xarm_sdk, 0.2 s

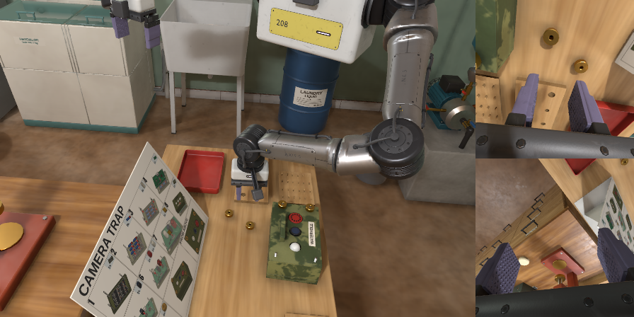R 410 -300 472, 0 0 -100, 0 100 0, 94. L 386 32 107, -1 0 -100, 52 -85 0, 38. Base. Camera 1013 372 803, -67 -40 -63, -55 84 4
right.set_servo_cartesian([409.6, -299.8, 472.2, -179.9, 0.0, -180.0])
right.set_gripper_position(850)
left.set_servo_cartesian([385.9, 31.7, 106.6, -179.9, 0.3, 31.3])
left.set_gripper_position(346)
base.move(0.0, 0.0, 0.0)

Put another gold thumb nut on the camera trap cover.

right.set_servo_cartesian([409.5, -299.6, 472.0, -180.0, 0.0, -180.0])
left.set_servo_cartesian([400.3, -3.8, 93.3, -179.8, 0.0, 50.4])
base.move(-0.2, -0.2, 0.0)
